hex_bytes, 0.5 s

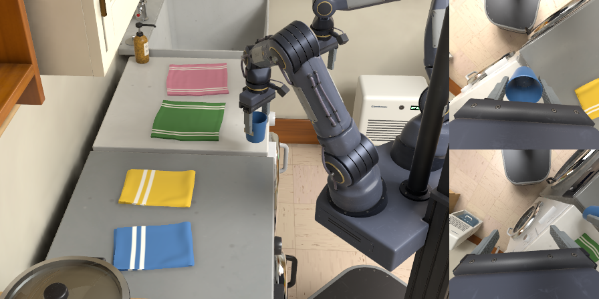R 278 921 1635, 0 100 0, -75 0 -66, 110. L 85 1009 1482, 0 100 -1, -67 0 -74, 66. Camera 1117, -1 60 80, 100 1 0

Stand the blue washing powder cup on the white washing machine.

89661B8518008008000003E349C7F68077FA5EA6DD
